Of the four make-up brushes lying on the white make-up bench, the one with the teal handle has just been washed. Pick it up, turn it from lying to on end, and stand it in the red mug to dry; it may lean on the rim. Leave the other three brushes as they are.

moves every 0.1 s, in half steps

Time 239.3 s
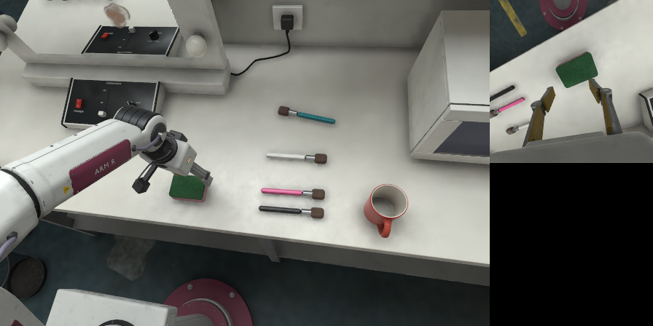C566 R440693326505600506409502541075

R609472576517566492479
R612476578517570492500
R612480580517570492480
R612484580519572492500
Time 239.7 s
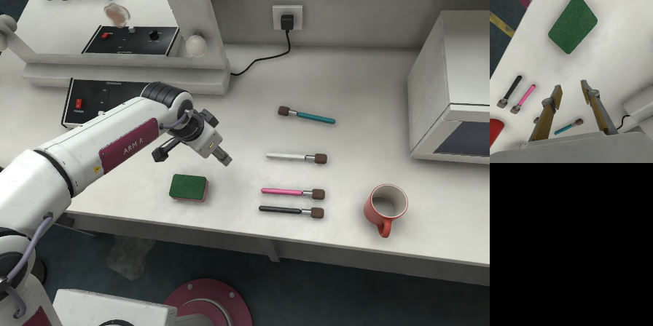C566 R457689338512599511431500572042

R612488580519572494486
R614494579521572493500
R614500581522572495500
R614506579524572495500
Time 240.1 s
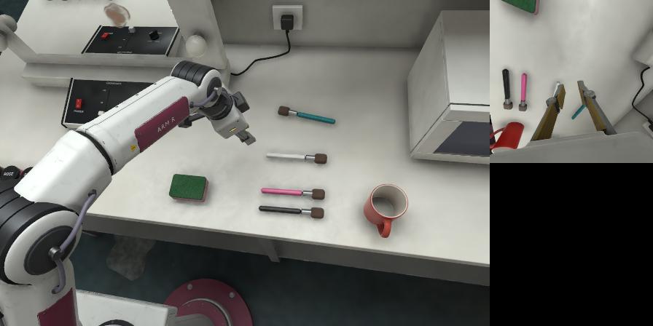C566 R476688351520597515465493593031

R614512579526572495500
R612522580526570495500
R610532578526570495500
R601540573526564497500
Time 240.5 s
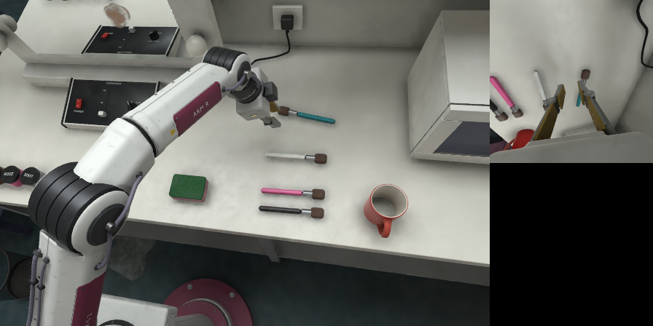C566 R494691363528594518503481598031

R590546564524558497500
R570544550520546498500
R551538536514532498500
R529526521510520499500
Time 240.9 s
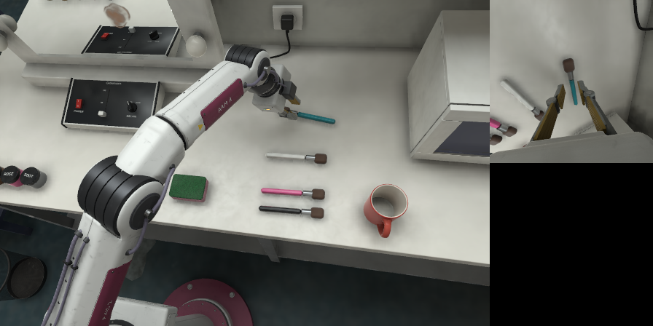C566 R505698371533592519527471592031

R515514510
R505506505
hold
hold
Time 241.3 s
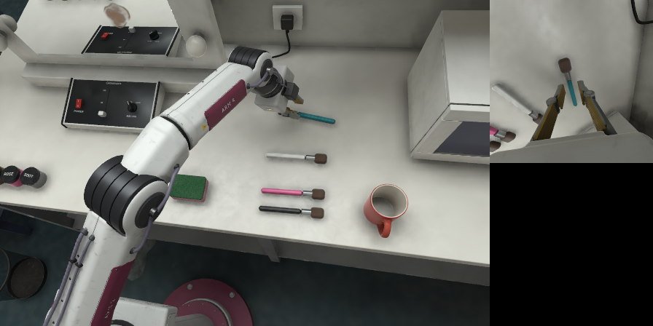C566 R506699372534592520530469590031

hold
R496508504496500500500
R493518507494500501500
R495532509
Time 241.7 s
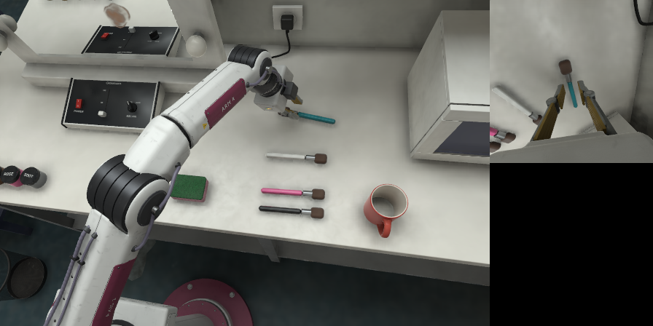C566 R505701373533593518530471591031

R499540506496500502500
R502536504
R502530504500500500476
R502518502
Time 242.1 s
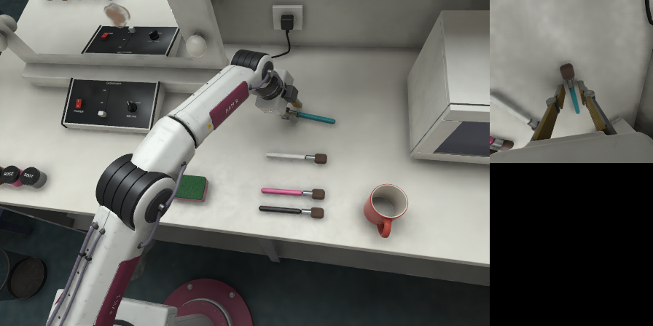C566 R505706374533593517530472591031

R500514502
R500508500
hold
hold
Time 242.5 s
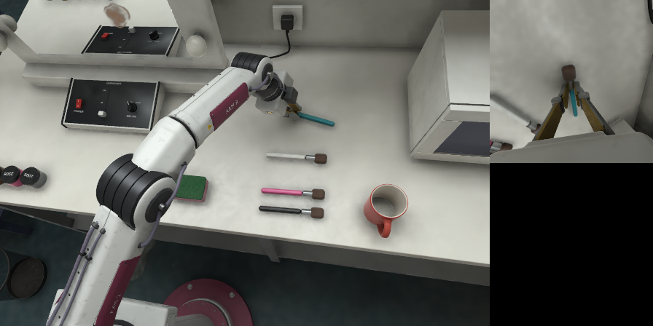C566 R506707374533593518530472591014

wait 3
R502492498502504504500
R504476496507506507500
R507452489518512514500
R512432482524516519500
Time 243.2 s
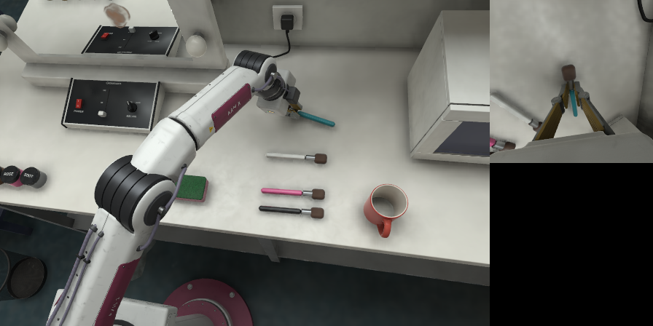C566 R506703373530593521535469588014

R519420474531520525500
R523418469533522526500
R528420465535524528500
R532426460533526528500
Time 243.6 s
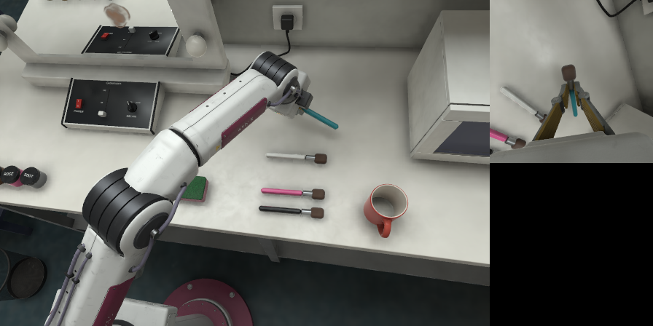C566 R510690368521591535550460576014

R535430456533526526500
R537434453533528526500
R538438449533528526500
R540442447533530526500
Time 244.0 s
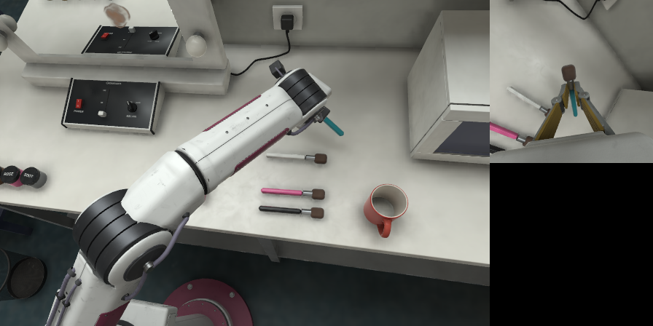C566 R516680360514586549567456559014

R542444445533530524500
R542448445533530524500
R544452443533530522500
R546454442533530522500
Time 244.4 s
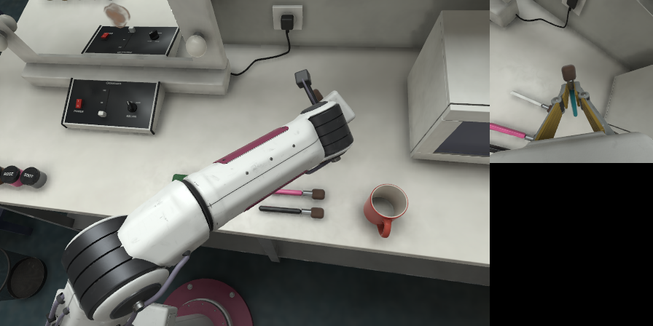C566 R522672351512578562581456538014

R545458440531532523500
R547458438531532523500
R547462436531534521500
R549462434533534520500
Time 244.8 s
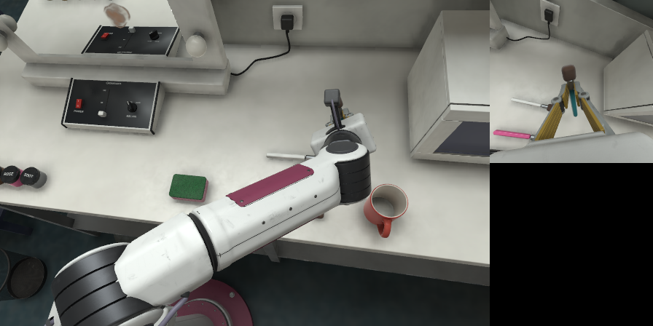C566 R530665342516567572591462515014

R549466434531534521500
R550468432530536519500
R550472432530536519500
R550474430530536519500
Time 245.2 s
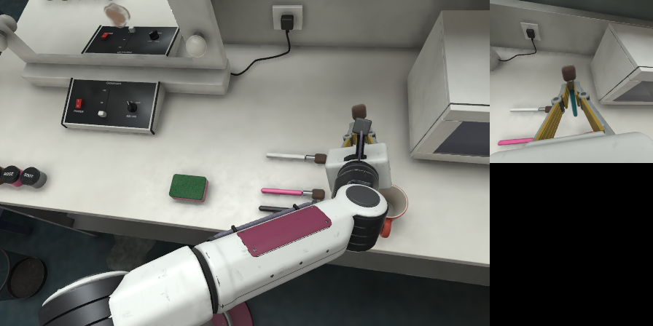C566 R538660331524556579596472491014

R552476428530536517500
R552478426528538517500
R553484421528538517500
R553486419528540517500
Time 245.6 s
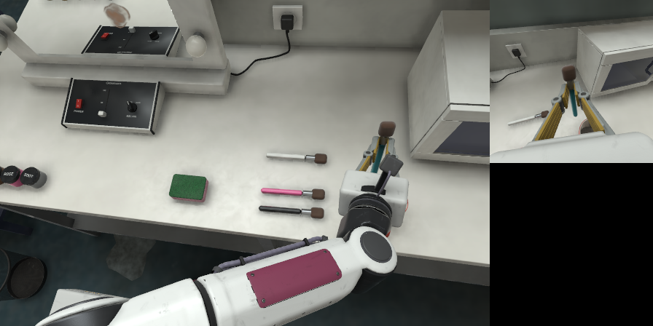C566 R546657319536546581593485468014

R551492418528538515500
R547496422526536515500
R539500435519530512500
R529502452513522509500
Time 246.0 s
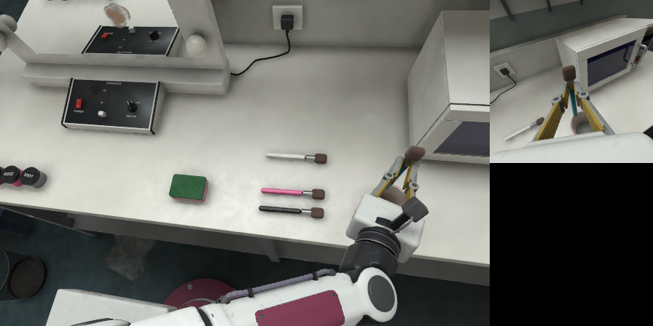C566 R553656307548538579586497449014

R517502472507514505500
hold
hold
hold
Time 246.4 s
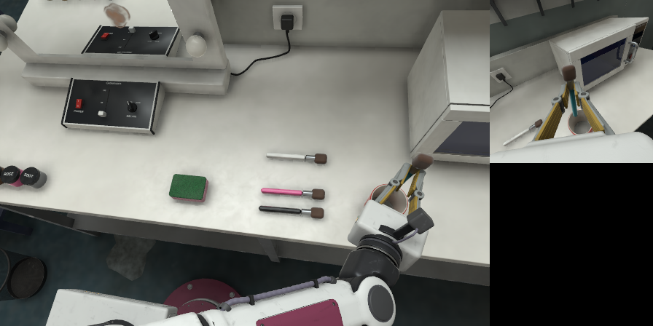C566 R555656304551538578584500446014

hold
R500508500499498494500
R500522500497496490500
R500552500496494486500
R502582500497496488500
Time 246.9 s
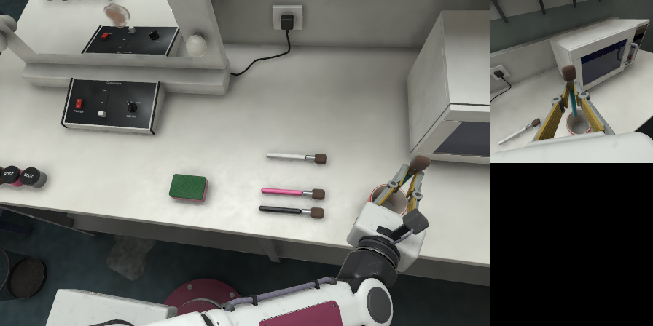C566 R555659304551537578585496447014

R502600498499496492500
R500602498
R500590498
R498574500
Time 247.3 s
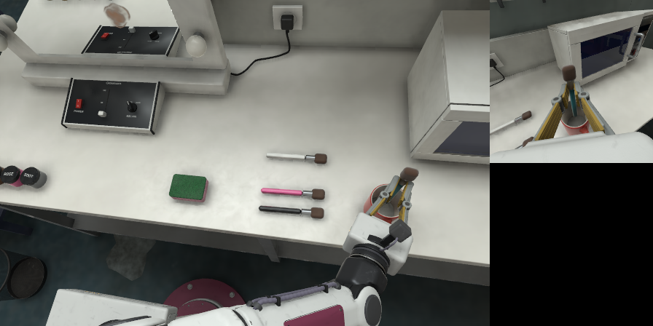C566 R555675304551535579585492449014

R500554500
R500536500
hold
hold
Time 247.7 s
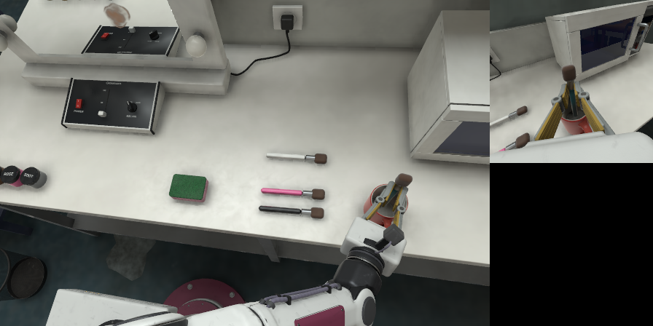C566 R555682304551535579585492449014

hold
R500502500
hold
hold
R500500500500500500526
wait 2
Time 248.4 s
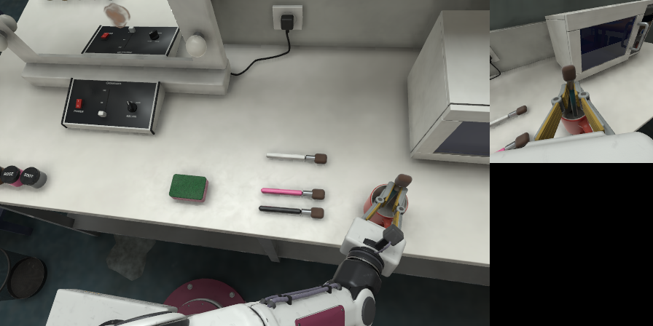C566 R555682304551535579585492449014

hold
hold
hold
R498498496
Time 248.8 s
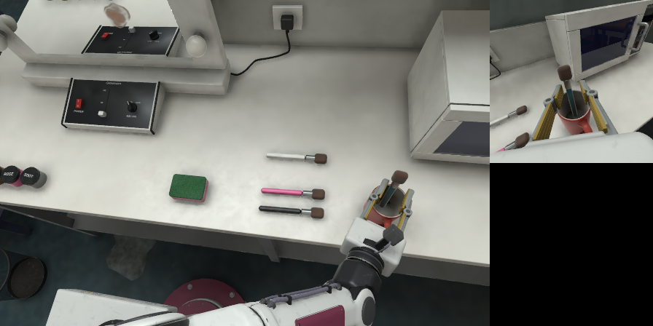C566 R555682304551535579585492449040

R490494487
R480484470
R468470449
R458456434
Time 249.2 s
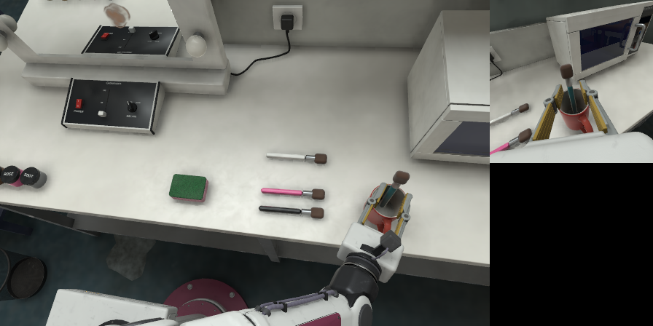C566 R552680300551535579585492448040

R453448427
R451440425
R453438427
R459442438
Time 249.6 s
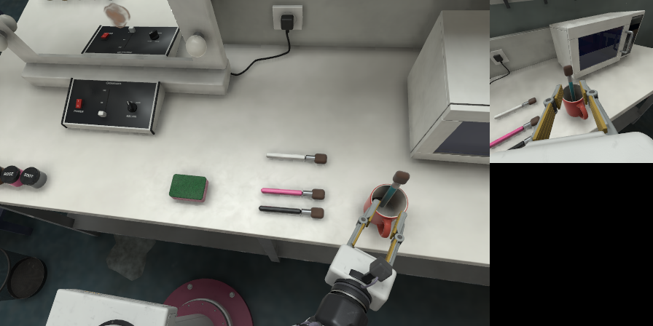C566 R545671288551535579585492448040

R468452453
R481468472
R490482485
hold
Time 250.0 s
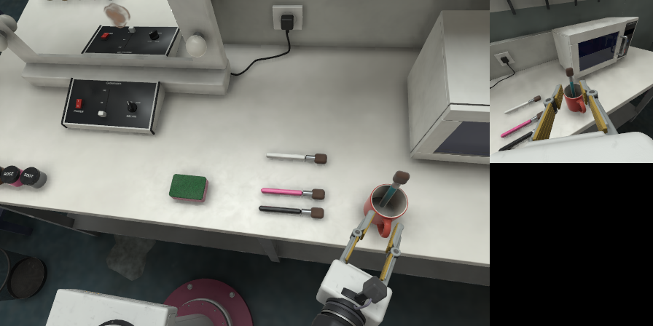C566 R541665282551535579585492448040

hold
R500500500
hold
hold
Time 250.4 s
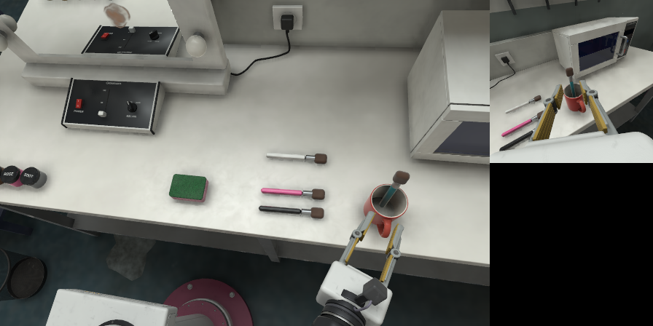C566 R540665282551535579585492448040

hold
hold
hold
hold
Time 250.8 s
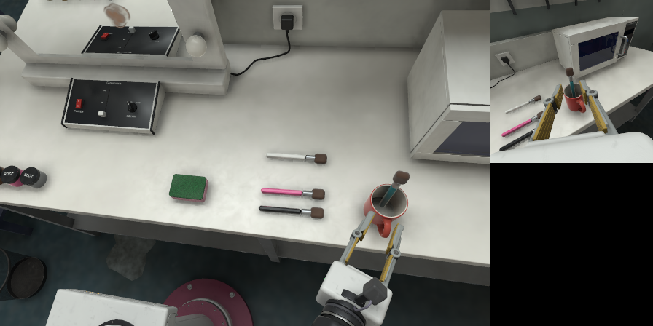C566 R540665282551535579585492449040

done
